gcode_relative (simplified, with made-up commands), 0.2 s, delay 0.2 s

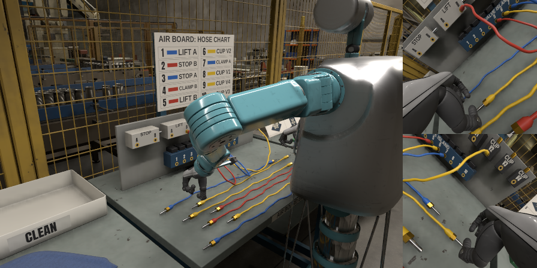R 370 -305 45, 0 -1 -100, 100 3 0, 9, tips 18 29 106, 18 64 108, 7 43 74. L 361 347 43, 0 0 -100, -100 -1 0, 11, tips 17 -27 106, 18 -63 106, 6 -44 73. Base. Camera -265 934 541, 68 -67 -30, -70 -71 0

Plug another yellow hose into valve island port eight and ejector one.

T1 G91 G1 X-0.9 Y10.8 Z-11.9 A0.7 B0.0 C-1.0 S9.8
T2 G91 G1 X0.5 Y-11.9 Z-12.0 A0.0 B0.0 C0.0 S10.3
T2 M100 (thumb) -0.4 1.8 1.6
T2 M100 (index) -1.2 -4.6 2.1
T2 M100 (middle) -0.5 -0.9 1.5
